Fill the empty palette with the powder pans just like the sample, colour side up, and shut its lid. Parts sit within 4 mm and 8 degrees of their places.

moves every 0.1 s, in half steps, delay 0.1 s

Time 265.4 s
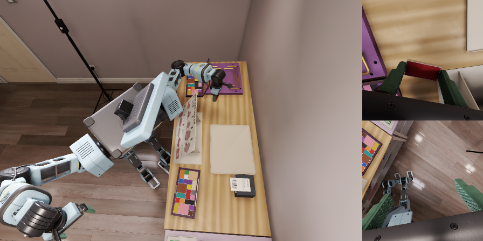C559 R391697261500600500427500431110e331676295 L539787470500600500459500409059e471752507

Re496496499 L420482575500476500500e393488509
L421496579500478500500
L425512580500478502500
L436526582500478502500
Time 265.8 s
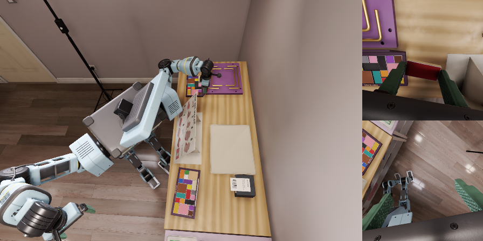C559 R391697261500600500427500431110e331676295 L522784486500600499476499403059e448751508

L447538585502480502500
L458548587502482500500
L468554589500484500500
L479560589500488500500
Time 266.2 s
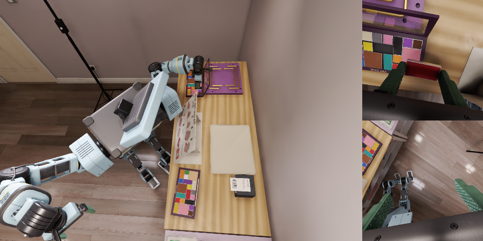C559 R391697261500600500427500431110e331676295 L511793505500600500491500400059e435755504

L490564584
L500570582
L506574574
L511574559
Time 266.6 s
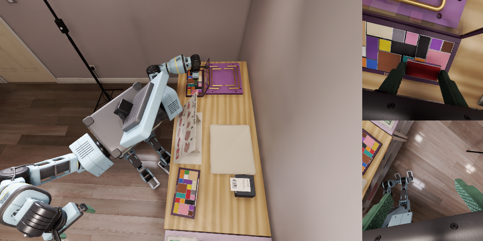C559 R391697261500600500427500431110e331676295 L509807523499600499495499400059e435759503

L513566540
L511550522
L506530511
L503512503
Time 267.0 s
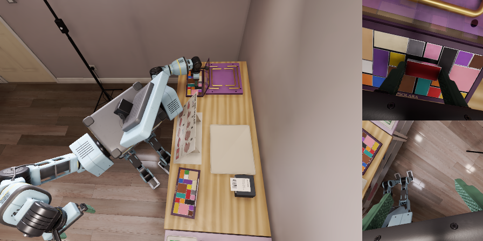C559 R391697261500600500427500431110e331676295 L510820531499600500495500400059e439763503

hold
hold
hold
L498502500
L496504501
